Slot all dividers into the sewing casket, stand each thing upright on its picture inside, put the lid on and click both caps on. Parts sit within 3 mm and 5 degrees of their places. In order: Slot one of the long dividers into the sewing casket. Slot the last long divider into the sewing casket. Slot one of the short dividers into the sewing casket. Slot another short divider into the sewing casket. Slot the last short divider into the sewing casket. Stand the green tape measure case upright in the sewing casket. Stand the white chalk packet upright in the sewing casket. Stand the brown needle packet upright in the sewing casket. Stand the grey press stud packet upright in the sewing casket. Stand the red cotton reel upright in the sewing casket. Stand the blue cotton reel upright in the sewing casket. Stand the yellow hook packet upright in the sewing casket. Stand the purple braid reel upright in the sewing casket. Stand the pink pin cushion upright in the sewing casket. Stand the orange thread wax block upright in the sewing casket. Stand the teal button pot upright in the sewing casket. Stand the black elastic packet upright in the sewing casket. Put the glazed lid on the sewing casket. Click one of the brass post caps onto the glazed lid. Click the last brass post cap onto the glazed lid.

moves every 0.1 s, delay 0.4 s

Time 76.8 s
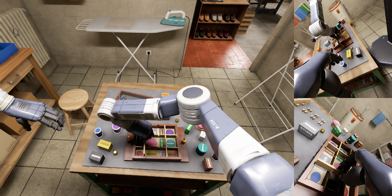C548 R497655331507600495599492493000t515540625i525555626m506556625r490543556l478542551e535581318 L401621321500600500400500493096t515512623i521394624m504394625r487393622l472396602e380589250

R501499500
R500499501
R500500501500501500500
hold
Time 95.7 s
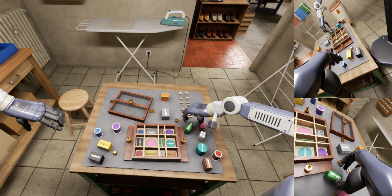C548 R554651348499600500424500564035t514521625i524572626m506572625r490541566l478539559e620569277 L401622321500600500400500493096t515512623i521394624m504394625r487393622l472396602e379590250

Rt500475500i494526500m499474469
Rt500472498i493526498m500477460
Rt500479497i494518496m501490469
Rm501498481
Rm500500491
Rm500500495
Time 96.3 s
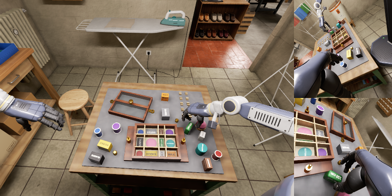C548 R554651348499600500423500564047t515509626i521588628m505554610r490541566l478539559e620569277 L401622321500600500400500493096t515512623i521394624m504394625r487393622l472396602e379590250

R500500499t500503501i500496501
R500502499500499499500t500512501i500488502
R500504499500498499500t500512501
R501504499500498500500t500512500i500487500
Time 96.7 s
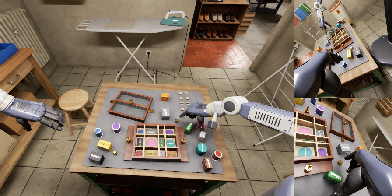C548 R554651348499600500423500564071t515489623i515606624m506544576r490541566l478539559e620569277 L401622321500600500400500493096t515512623i521394624m504394625r487393622l472396602e379590250

R501504499500498500500t500510500i500489500
R501505499500498500500t500512500i500489500
R501504499500497500500t500513500i500488500
R501504499500497500500t500511500i500488500
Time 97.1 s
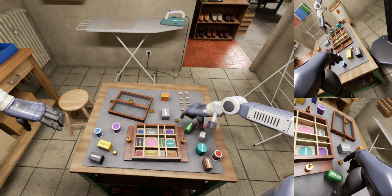C548 R554652348500600500423500563056t515498625i515595626m506544575r490541566l478539559e620569278 L401622321500600500400500493096t515512623i521394624m504394625r487393622l472396602e379590250

R500505499500498500500t500510500i500494500
R500507499t500502500i500495500
R501509499501499500500t500502500
R501511499
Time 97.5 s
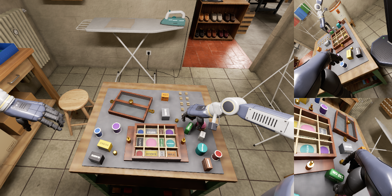C548 R555654348500600500420500560036t515512625i515581626m506544575r490541566l478539559e620572277 L401621321500600500400500493096t515512623i521394624m504394625r487393622l472396602e379590250

R501510499t500506499i500494499m500500499r500500499l500500499
R500506498t500502500i500498500m500500499r500499500l501500500
Ri499500500m500500501e499497504
Rm500500501l500500501
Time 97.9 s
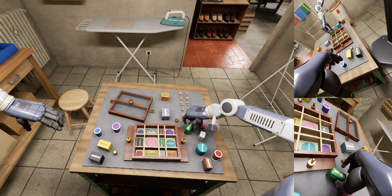C548 R555657348500600500419500558024t515519625i516573626m506543574r490541566l478539559e619576277 L401622321500600500400500493096t515512623i521394624m504394625r487393622l472396602e379590250

Rt500504500i500496500
Rt500513500i501488500
Rt500505499i500496499m500500499
Rt500502500i500498500m500501500
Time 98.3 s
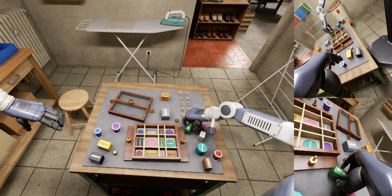C548 R555660348500600500419500558020t515522624i515570625m506543574r490540566l479539559e619577277 L401621321500600500400500493096t515512623i521394624m504394625r487393622l472396602e379589250

Rt500502499i500496499
Rt501508498i501490498m500500498r500501498l501500498
Rt501513496i502486496m500500497r500500497
Rt501514496i502487496m500500497r500500497l501501497
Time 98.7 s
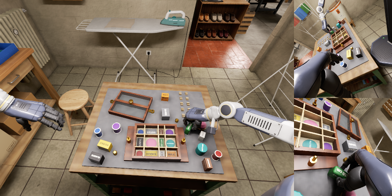C548 R555660348500600500419500558011t515528624i515565625m506543574r490540566l478539560e619577277 L401621321500600500400500493096t515512623i521394624m504394625r487393622l472396602e379589250

Rt501513497m500500497r500500497
Rt501512497m500500497r500500497l501500497
Rm500500497r500500497l500500498
Rm500500497r500500497l500500498
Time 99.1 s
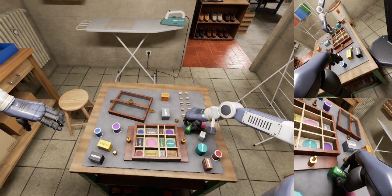C548 R555660348500600500419500558009t515529624i515563625m506544572r490540564l479539558e619577277 L401621321500600500400500493096t515512623i521394624m504394625r487393622l472396602e379589250

Rm500500497r500500497l500500498
R500498499
R500490500m500500497r500501498l500501498
R500480500
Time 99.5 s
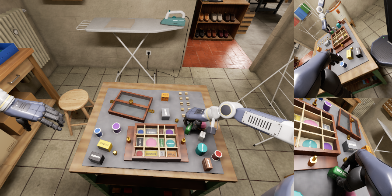C548 R555660348500600500419500558009t515530624i516563625m506544569r490540561l479539555e619577277 L401621321500600500400500493096t515512623i521394624m504394625r487393622l472396602e379589250

R500471499
R497464497500498500500m500501498r499501499l500501499
R485463491499490500500e500480506
R471467484499483500500
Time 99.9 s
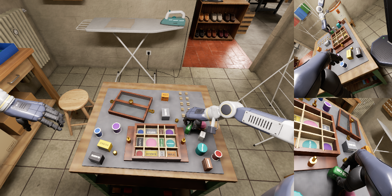C548 R555659348500600500419500558009t515530624i516563625m506544566r491540558l479540553e619576277 L401621321500600500400500493096t515512623i521394624m504394625r487393622l472396602e379589250

R458480478500479500500r500501499
R450494474500477500500e488503524
R448500473500477500500e483505530
R452502474500479500500e481505530
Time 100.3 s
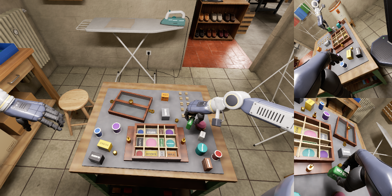C548 R552644346500600500415500553009t515530624i516563625m507545563r490541557l478541552e620567277 L401621321500600500400500493096t515512623i521394624m504394625r487393622l472396602e379590250

R462509478500483501500e482508525
R473517484499488501500e484514519
R485520491499494500500
R495518496500498500500
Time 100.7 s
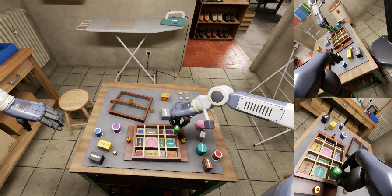C548 R531639336501600500402501521009t515530624i516563625m507545563r490542556l478541551e615567287 L401622321500600500400500493096t515512623i521394624m504394625r487393622l472396602e379590250

R500511498
hold
hold
hold
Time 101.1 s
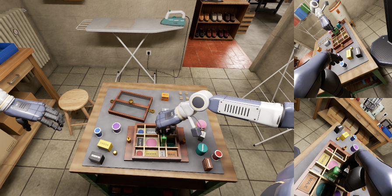C548 R518646329501600499400501502009t515530624i516563625m507545563r490542556l478541551e609571296 L401621321500600500400500493096t515512623i521394624m504394625r487393622l472396602e379589250

hold
R500501499
R501504498501501501500
R501505498
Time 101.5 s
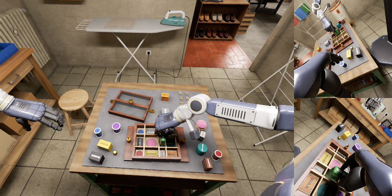C548 R518648328501600499400501502009t515530624i516563625m507545563r490542556l478541551e608573296 L401621321500600500400500493096t515512623i521394624m504394625r487393622l472396602e379589250

R501505499
R500505499
R500505499
R500505499
R500505499
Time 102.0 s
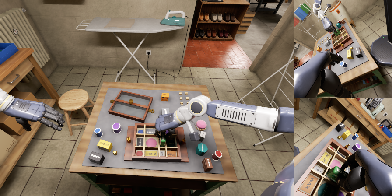C548 R518650328500600500400500503009t515530624i516563625m507545563r490542556l478541551e609574295 L401621321500600500400500493096t515512623i521394624m504394625r487393622l472396602e379589250

R501505499
R501505499
R500505499
R500505499
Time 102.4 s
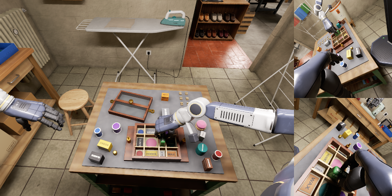C548 R518653328500600500400500503009t515530624i516563625m507545563r490542556l478541551e608576295 L401621321500600500400500493096t515512623i521394624m504394625r487393622l472396602e379589250

R501505499e498500502
R501505499
R501504499
hold
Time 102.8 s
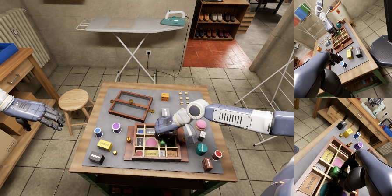C548 R518655328500600500400500503009t515530624i516563625m507545563r490542556l478541551e608578295 L401621321500600500400500493096t515512623i521394624m504394625r487393622l472396602e379589250

hold
R500500499t501510497i501489497r500501500
R500499499t500504499i500496499
Rt500499500i500501500r500499500
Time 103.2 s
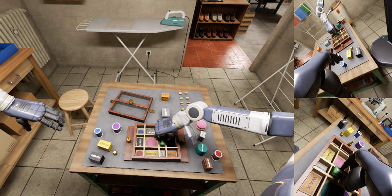C548 R518658328500600500400500503009t515530624i516563625m507545563r490542556l478541551e607579295 L401622321500600500400500493096t515512623i521394624m504394625r487393622l472396602e379590250

Rt500498500i500502500r500499500
Rt500497500i500503500
hold
R501498499m500500501
R501489499i500501500m500499505r500498503l500499504
R502479500i500501500m500499506r500499506l500499503
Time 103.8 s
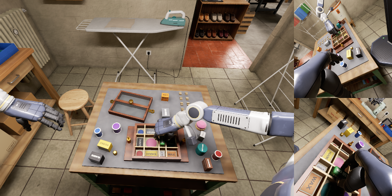C548 R518657328500600500400500503013t515527624i515565625m507545563r490542556l478541551e607578295 L401622321500600500400500493096t515512623i521394624m504394625r487393622l472396602e379590250

R511473501500503500500i500501500m500499507l501497504
R522471502500506500500t500496500i500505500m500500504r500500503l501499504e516480485
R538480505500510500500m500501503r500500502l501499504e522484473
R552493507500513500500m500500502r500500502e524494462
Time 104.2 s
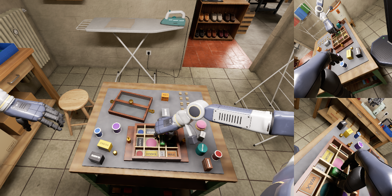C548 R518654328500600500400500503015t515526624i515567625m507544566r490540558l478541553e608577295 L401622321500600500400500493096t515512623i521394624m504394625r487393622l472396602e379590250

R559499508499515500500m500500502r500500502l500500502e522499458
R560500509499515500500r500500502e517499461
R558500509500515500500m500500502r500500502e513500463
R554501508500514500500e509502468
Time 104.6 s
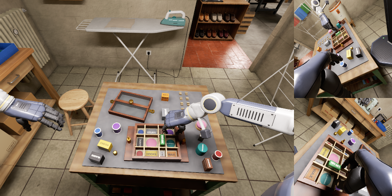C548 R531644330500600501401500515020t515523624i515571625m507544571r490540563l479539558e615570288 L401622321500600500400500493096t515512623i521394624m504394625r487393622l472396602e379589250

R544508506500511500500e505505477
R533516504500508499500
R519519503500504499500
R507518501
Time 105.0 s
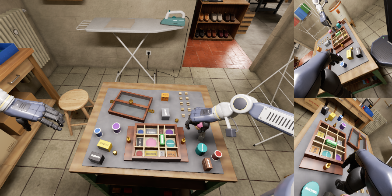C548 R557645335499600500407499537021t515522624i515572625m507544573r490540566l479539559e623570269 L401621321500600500400500493096t515512623i521394624m504394625r487393622l472396602e379590250

R501511499
R500503499
hold
hold
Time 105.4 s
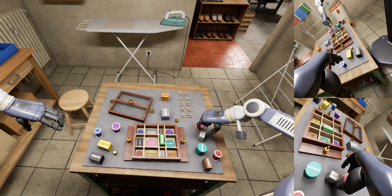C548 R569652337500600500411500546021t515522624i515572625m507544574r490540566l479539560e624574262 L401622321500600500400500493096t515512623i521394624m504394625r487393622l472396602e379590250

R500507499500501500500
R500515498
R499516498
R499513499e498505504
R500507499
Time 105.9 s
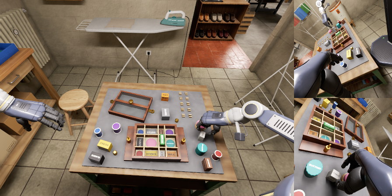C548 R569653337500600500411500546021t515522624i515572625m507544574r490540566l479539560e624576262 L401622321500600500400500493096t515512623i521394624m504394625r487393622l472396602e379590250

hold
R500500499
Rt501503500i500496500
Rt500511500i500488500
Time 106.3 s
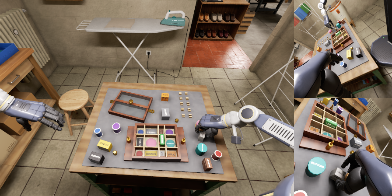C548 R569660337500600500412500547021t515522624i515572625m507544574r490540566l479539560e623579262 L401622321500600500400500493096t515512623i521394624m504394625r487393622l472396602e379590250

Rt500511500
Rt500501500i500498500
Rt501505499i501495498m500500499r500500499l500500499
Rt501510497i502490496m500500497r500500497l501500497
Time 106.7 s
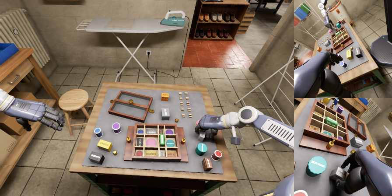C548 R569661337500600500412500547019t515524624i515570625m507544574r490540566l479539560e623580262 L401622321500600500400500493096t515512623i521394624m504394625r487393622l472396602e379590250

Rt501512496i502488496
Rt501513497m500500497r500500497
Rt501512497i501489497m500500497r500500497l501500497
Rm500500497
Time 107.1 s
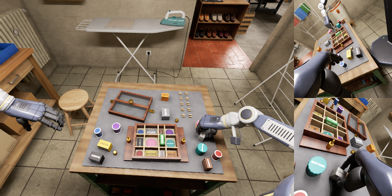C548 R569661337500600500412500547010t515529624i515564625m507544574r490540565l479539559e623580262 L401622321500600500400500493096t515512623i521394624m504394625r487393622l472396602e379590250

Rm500500497r500500497
R500498499m500500497r500500497l500500498
R500490499
R500480499m500500497r499501498l500501498
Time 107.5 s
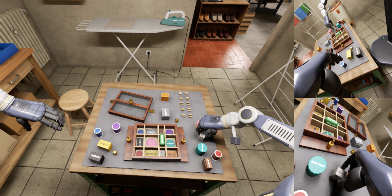C548 R569661337500600500412500547009t515530624i515563625m507544569r490540561l479539555e623580262 L401622321500600500400500493096t515512623i521394624m504394625r487393622l472396602e379590250

R500471499
R497464498500499500500m500500497r500501499l500501499e505477499
R484463492500494500500e503476505
R469467486500490500500m500501499r500501499l500501499e501479509
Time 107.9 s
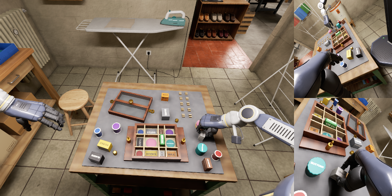C548 R569658337500600500412500547009t515530624i515563625m507544566r491540558l479539553e623579262 L401622321500600500400500493096t515512623i521394624m504394625r487393622l472396602e379590250

R455481481500487500500e498486517
R447494477500486500500
R445499476500486500500r499501499
R445499476499486500500e488498536
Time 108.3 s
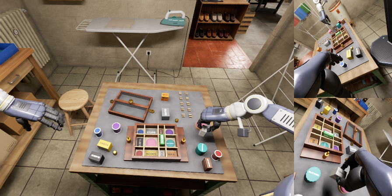C548 R564642335500600500409500541009t515530624i515563625m507544563r490541557l479540552e625569262 L401621321500600500400500493096t515512623i521394624m504394625r487393622l472396602e379589250

R446500477499486501500e484498540
R450502478500488501500e481500539
R460509482501490500500
R471516486500493500500
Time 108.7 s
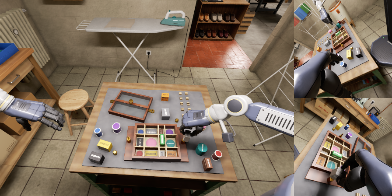C548 R541639325501600500402501521009t515530624i515563625m507545563r490542556l478541551e623566271 L401621321500600500400500493096t515512623i521394624m504394625r487393622l472396602e379589250

R484519492500497501500
R495518496
R500511498
hold
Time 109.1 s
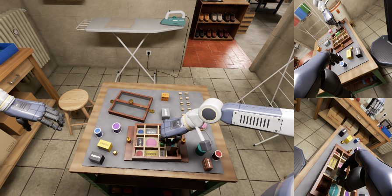C548 R519643316501600500400501503009t515530624i515563625m507545563r490542556l478541551e613567291 L401622321500600500400500493096t515512623i521394624m504394625r487393622l472396602e379589250

hold
hold
hold
R500502499
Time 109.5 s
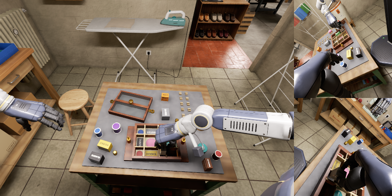C548 R518649315500600500400500502009t515530624i515563625m507545563r490542556l478541551e612571292 L401621321500600500400500493096t515512623i521394624m504394625r487393622l472396602e379590250

R500504499e499500502
R501505498e498501502
R501505498e499502501
R500505499
R500505499
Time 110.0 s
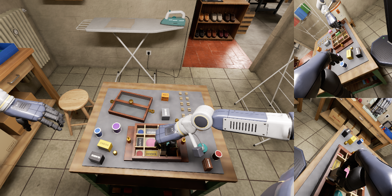C548 R518649315500600500400500502009t515530624i515563625m507545563r490542556l478541551e612571292 L401622321500600500400500493096t515512623i521394624m504394625r487393622l472396602e379590250

R501505499
R501505499
R500505499
R500505499
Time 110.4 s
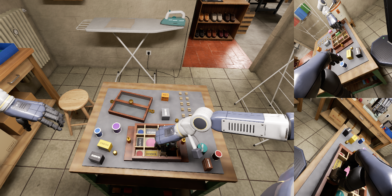C548 R518652315500600500400500502009t515530624i515563625m507545563r490542556l478541551e611572292 L401622321500600500400500493096t515512623i521394624m504394625r487393622l472396602e379590250

R500505499
R500505499
R501505499
R501505499
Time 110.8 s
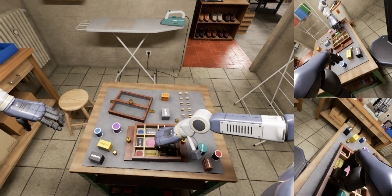C548 R518654315500600500400500502009t515530624i515563625m507545563r490542556l478541551e611573292 L401622321500600500400500493096t515512623i521394624m504394625r487393622l472396602e379590250

R501504499
hold
hold
Rt500510497i501490497r500501500
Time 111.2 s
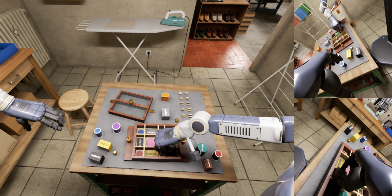C548 R518657315500600500400500502009t515530624i515563625m507545563r490542556l478541551e611575292 L401622321500600500400500493096t515512623i521394624m504394625r487393622l472396602e379590250

Rt500504499i501496499
Rt500499500i500501500r500499500
Rt500498500i500502500r500499500
Rt500497500i500502500
hold
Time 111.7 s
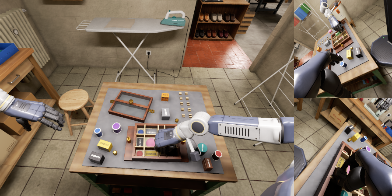C548 R518658315500600500400500502009t515530624i515563625m507545563r490542556l478541551e610576292 L401622321500600500400500493096t515512623i521394624m504394625r487393622l472396602e379590250

R500497499i500501500
R500489499
R502480499t500499500i500501500m500499504r500499502l500498502e505486499
R510473497m499498507r500499506l500498505e510481492
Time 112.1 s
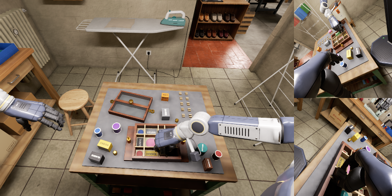C548 R518658315500600500400500502013t515528624i515566625m507545563r490542556l478541551e610576292 L401622321500600500400500493096t515512623i521394624m504394625r487393622l472396602e379590250

R519470494t500495500i500505500m499498507l500499504e516481481
R536480490500499500500m500498504l501500503e524487463
R550492486m500499503r500500502l501500502e526496448
R556498484500498500500m500500502r500500502e523500441
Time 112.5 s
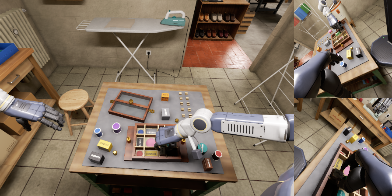C548 R518651314500600500400500502014t515527624i515567625m507544565r490541557l478540552e611573292 L401622321500600500400500493096t515512623i521394624m504394625r487393622l472396602e379589250

R558500484m500501503r500500502l500500502e517499440
R556501485499498500500m500501502r500500502l500500502e511497446
R552502486499498500500r500500502e505499454
R543509490m500501501l500500502e502502466
